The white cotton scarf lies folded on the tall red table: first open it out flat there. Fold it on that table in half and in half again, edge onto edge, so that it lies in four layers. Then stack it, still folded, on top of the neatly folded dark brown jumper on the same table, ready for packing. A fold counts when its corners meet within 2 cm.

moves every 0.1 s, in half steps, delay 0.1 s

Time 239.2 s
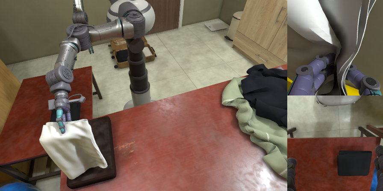C548 R413626471500600500529500404083t500450596i508549597m492549597e417540506 L435600315520542411509409459001t500509598i508496598m492497598e430577409

L502500501
hold
hold
hold
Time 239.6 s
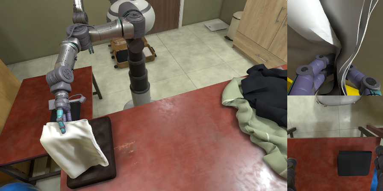C548 R413626471500600500529500404083t500450596i508549597m492549597e417540506 L435600315520542411509409459001t500509598i508496598m492497598e430577409

hold
hold
hold
hold
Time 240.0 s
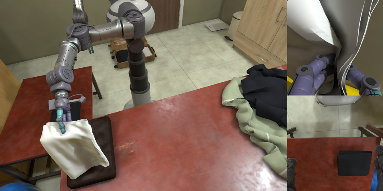C548 R413626471500600500529500404083t500450596i508549597m492549597e417540506 L435600315520542411509409459001t500509598i508496598m492497598e430577409

hold
hold
hold
hold
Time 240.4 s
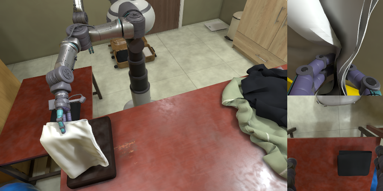C548 R413626471500600500529500404083t500450596i508549597m492549597e417540506 L435600315520542411509409459001t500509598i508496598m492497598e430577409

hold
hold
hold
hold
hold
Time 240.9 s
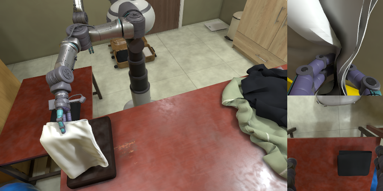C548 R413626471500600500529500404083t500450596i508549597m492549597e417540506 L435600315520542411509409459001t500509598i508496598m492497598e430577409

hold
hold
hold
hold
hold
